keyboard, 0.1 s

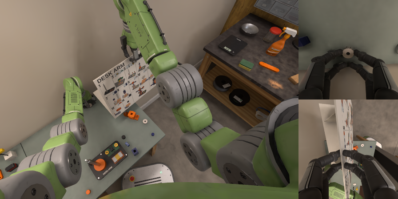R -63 477 478, -1 100 0, 68 0 -73, 0, tips 18 -19 143, 18 -7 139, -18 -6 140, -18 -18 143. L -400 845 446, -8 99 11, -82 0 -57, 25, tips 18 20 146, 18 -21 146, -18 -11 144, -18 10 144. Base. Camera 862, 0 87 49, 100 0 0

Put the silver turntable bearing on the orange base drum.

L> d6 r4 s10 x15
